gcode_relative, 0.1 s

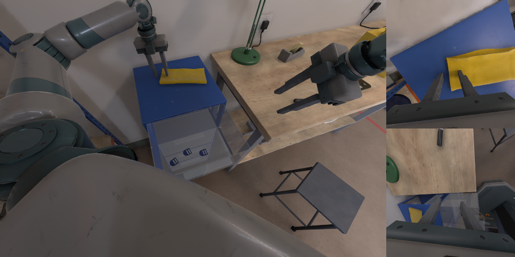R 517 -94 345, 16 34 -93, -86 -41 -30, 60. L 573 439 238, 4 -8 -100, 45 -89 9, 47. Camera 116 31 675, 46 23 -86, 44 -90 0

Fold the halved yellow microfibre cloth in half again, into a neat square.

T2 G91 G1 X1.4 Y-1.3 Z-1.1
